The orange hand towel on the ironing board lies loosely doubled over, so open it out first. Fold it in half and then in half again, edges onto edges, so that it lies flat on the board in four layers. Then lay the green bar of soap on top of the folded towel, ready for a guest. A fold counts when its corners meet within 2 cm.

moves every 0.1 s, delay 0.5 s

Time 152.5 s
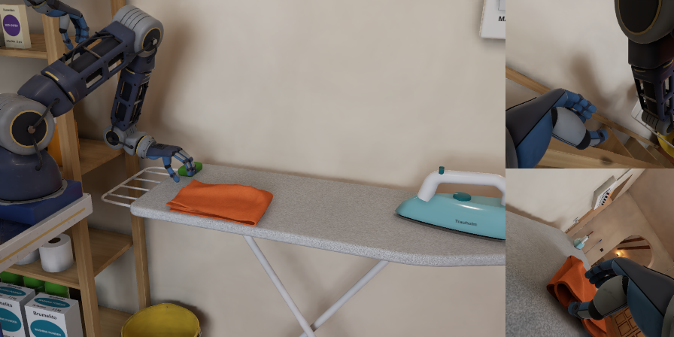C521 R453633579549586484581449470046t513510604i518569605m504569605r490569602e431534567 L386544589509598515450518415031t512482604i518439605m503439605r489439603e290488536

R496508480507499514500e512491469
R497510482506499511500e513497474
R497512487504500508500e513503483
R498512493502500505500e510508494
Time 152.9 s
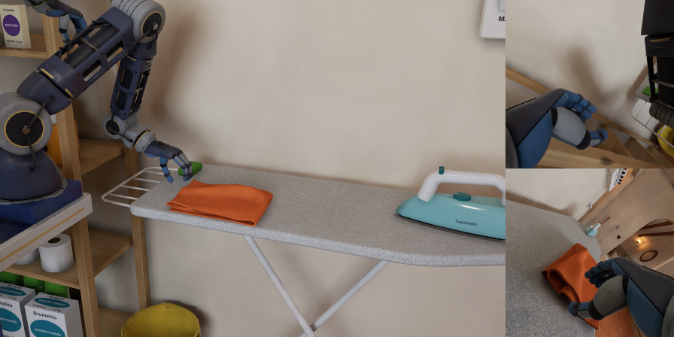C521 R450633573529596495590471467046t513510604i518569605m504569605r490569602e434524555 L386544589509598515450518415031t512482604i518439605m503439605r489439603e290488535

R499510497
R500507498
R499504497
R499502496
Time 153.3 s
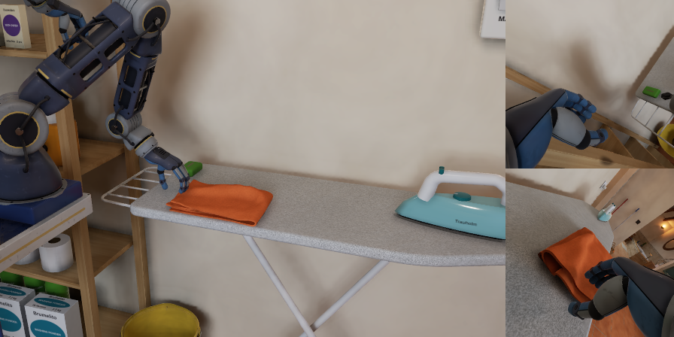C521 R448637565511599505594491466046t513510604i518569605m504569605r490569602e439520543 L386544589509598515450518415031t512482604i518439605m503439605r489439603e290488536

R500500495
R500499494
R500499495
R499496497
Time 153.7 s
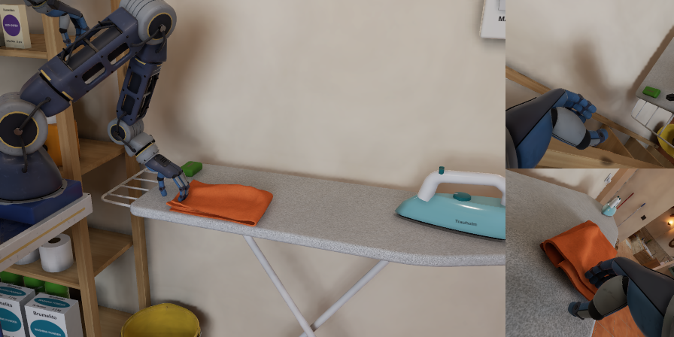C521 R448641564508600506594495466046t513510604i518569605m504569605r490569602e443523542 L386544589509598515450518415031t512482604i518439605m503439605r489439603e290488536

R499493498i499500500
R499490501500500499500
R498487504499500497500
R496485510496501494500
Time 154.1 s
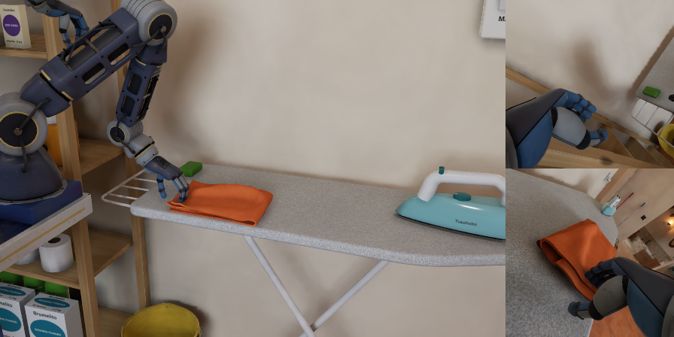C521 R448642562508600506594495466046t513510604i518569605m504568605r490569602e443524541 L386544589509598515450518415031t512482604i518439605m503439605r489439603e290488535

R494486515495501492500i501500500
R495488514495500493500
R496491510496500494500
hold
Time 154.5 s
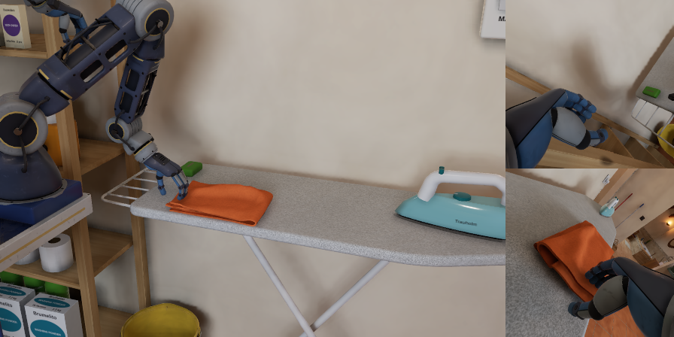C521 R448638563509599506594493466046t513510604i517569605m504568605r490569602e441521541 L386544589509598515450518415031t512482604i518439605m503439605r489439603e290488536

hold
R500499499
hold
R499499499
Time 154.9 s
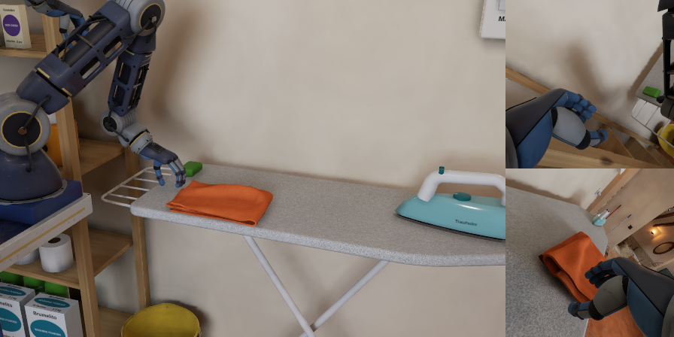C521 R446633568519598499592481466046t513510604i518569605m504568605r490569602e436519548 L386544589509598515450518415031t512482604i518439605m503439605r489439603e290488536

R499501495502500502500e505501494
R499504490504500504500e509500488
R499507485506499506500e510499483
R499509483507499507500e511499480
R499510486506500506500
R498511491504500504500
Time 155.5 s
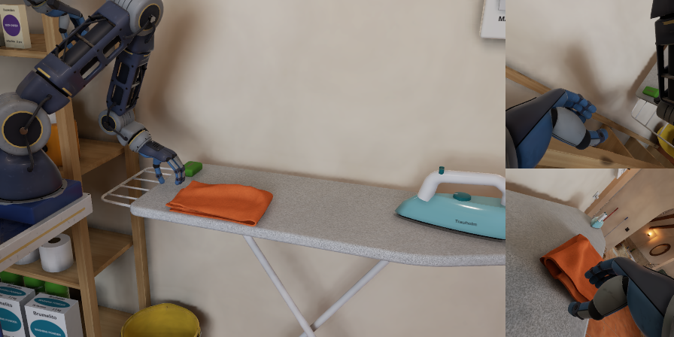C521 R446632569521598498592479466046t513510604i518569605m504568605r490569602e434520550 L386544589509598515450518415031t512482604i518439605m503439605r489439603e290488535

R499510495
R499508497
R499506499
R499504499
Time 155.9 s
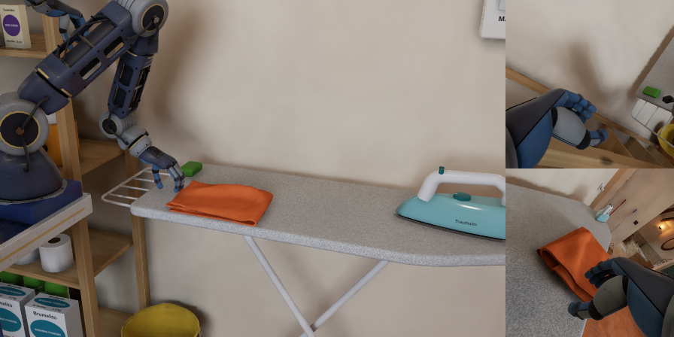C521 R445636564513599506593490465046t513510604i518569605m504568605r490569602e439519543 L386544589509598515450518415031t512482604i518439605m503439605r489439603e290488535

R499501498
R499500496
R499500495
R499499496
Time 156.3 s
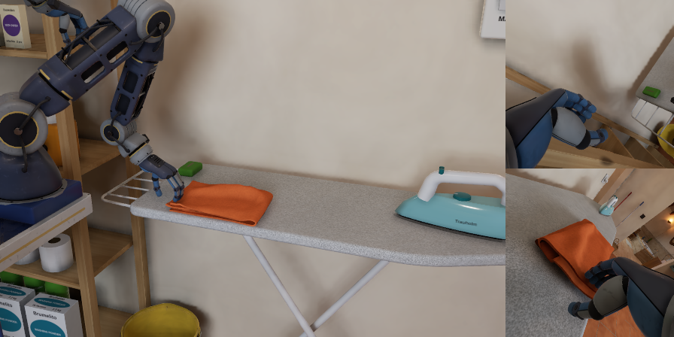C521 R445640561509599509594495465046t513510604i518569605m504568605r490569602e442523542 L386544589509598515450518415031t512482604i518439605m503439605r489439603e290488536

R499495497
R500491499i499500500r499500500
R501487504
R502484511499500499500t500494500i500506500m500506500r500506500e489486497
